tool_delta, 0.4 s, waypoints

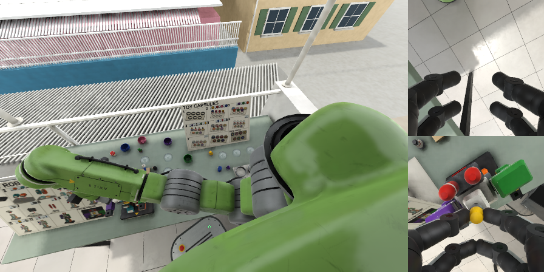R -347 562 135, 0 100 0, 95 0 -31, 9, tips 18 -12 145, 18 13 145, -18 5 142, -18 -5 142. L -555 706 -168, 0 100 0, -31 0 -95, 32, tips 18 24 147, 18 -24 147, -18 -24 146, -18 24 147. Base. Camera 846, 0 82 58, 100 0 0

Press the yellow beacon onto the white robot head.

R501501503499500500491t500525486i500464478m500474483r500526483 L500500500500500500499t500499499i500500500m500500500r500499500 B500500500
